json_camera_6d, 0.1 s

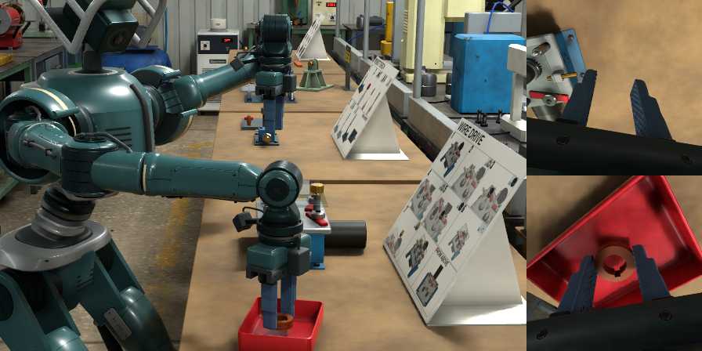R 24 215 1344, -1 97 24, 56 -19 80, 38. L 24 -108 1909, -1 97 23, 37 -21 90, 37. Base. Camera 554, 1 -97 -23
{"right": {"position": [0.024, 0.215, 1.344], "rotation": [-0.827, -0.138, 0.545, 0.562, -0.191, 0.805], "gripper": 0.038}, "left": {"position": [0.024, -0.108, 1.909], "rotation": [-0.928, -0.098, 0.358, 0.371, -0.213, 0.904], "gripper": 0.037}, "base": [0.000, 0.000, 0.000]}

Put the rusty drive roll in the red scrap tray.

{"right": {"position": [0.023, 0.228, 1.348], "rotation": [-0.827, -0.136, 0.545, 0.562, -0.193, 0.805], "gripper": 0.000}, "left": {"position": [0.023, -0.108, 1.910], "rotation": [-0.928, -0.098, 0.359, 0.372, -0.213, 0.903], "gripper": 0.037}, "base": [0.000, 0.000, 0.000]}
